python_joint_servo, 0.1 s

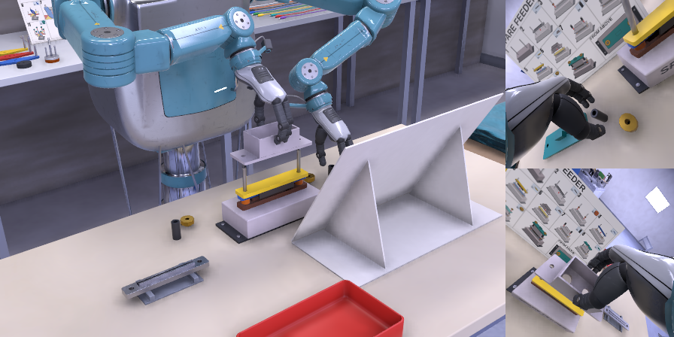R joints 88 16 -91 118 47 -97 100, 419 -4 201, 1 0 -100, 100 -1 1, 53, tips 16 12 124, 23 79 125, 6 79 125. L joints 79 51 -121 131 14 -77 111, 369 209 42, 0 0 -100, -99 -13 0, 49, tips 15 -15 124, 24 -78 125, 6 -79 126. Torso joints 382. Base. Camera 1396 -706 713, -75 50 -44, 57 82 -3
right.servo_j([1.540, 0.282, -1.596, 2.061, 0.815, -1.698, 1.745])
right.gripper.move(0.053)
right.move_thumb(0.016, 0.012, 0.124)
right.move_index(0.023, 0.079, 0.125)
right.move_middle(0.006, 0.079, 0.125)
left.servo_j([1.380, 0.890, -2.105, 2.292, 0.251, -1.342, 1.932])
left.gripper.move(0.049)
left.move_thumb(0.015, -0.015, 0.124)
left.move_index(0.024, -0.078, 0.125)
left.move_middle(0.006, -0.079, 0.126)
torso.move(0.382)
base.move(0.000, 0.000, 0.000)

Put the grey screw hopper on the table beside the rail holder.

right.servo_j([1.562, 0.311, -1.567, 2.086, 0.849, -1.712, 1.729])
right.gripper.move(0.038)
right.move_thumb(0.017, 0.028, 0.122)
right.move_index(0.023, 0.071, 0.124)
right.move_middle(0.006, 0.071, 0.123)
left.servo_j([1.492, 0.896, -2.057, 2.384, 0.392, -1.405, 1.887])
left.move_thumb(0.015, -0.014, 0.124)
left.move_index(0.024, -0.079, 0.125)
left.move_middle(0.006, -0.078, 0.126)
torso.move(0.379)
